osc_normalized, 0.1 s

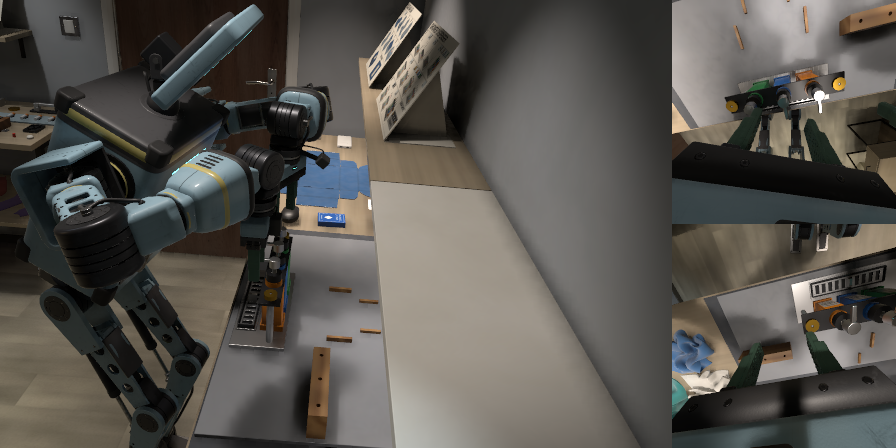R 402 -223 260, 0 0 -100, -19 98 0, 60. L 395 -33 291, -1 -1 -100, -25 -97 1, 60. Base. Camera 692 -1065 831, -15 87 -47, 97 21 8

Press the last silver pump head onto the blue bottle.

[0.000, 0.000, 0.000, 0.000, 0.000, 0.000, -0.10, 0.001, 0.000, 0.015, 0.000, 0.000, 0.000, -0.09, 0.000, 0.000, 0.000]
